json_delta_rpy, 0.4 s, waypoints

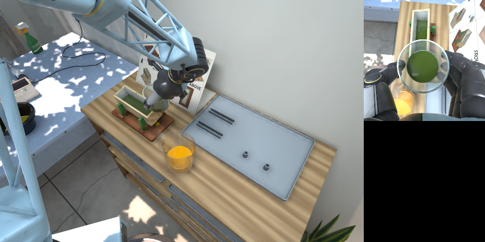R 558 -299 217, 46 32 -83, 60 -80 2, 87, tips 0 -59 176, 30 47 178, 0 52 178, -30 44 178. Base. Camera -10 -266 756, 62 -13 -78, -25 -97 -4

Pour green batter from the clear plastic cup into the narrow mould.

{"arm": {"position": {"x": -58.6, "y": -60.7, "z": 5.0}, "rotation": {"roll": 0.1, "pitch": 0.2, "yaw": 0.1}, "grip": 0.47, "thumb": {"thumb_x": 0.0, "thumb_y": 8.3, "thumb_z": 0.0}, "index": {"index_x": 0.0, "index_y": -6.6, "index_z": -1.3}, "middle": {"middle_x": 0.0, "middle_y": -3.7, "middle_z": -0.3}, "ring": {"ring_x": 0.0, "ring_y": -6.4, "ring_z": -0.6}}, "base": {"forward": 0.2, "left": 0.0, "turn_left": 0.0}}
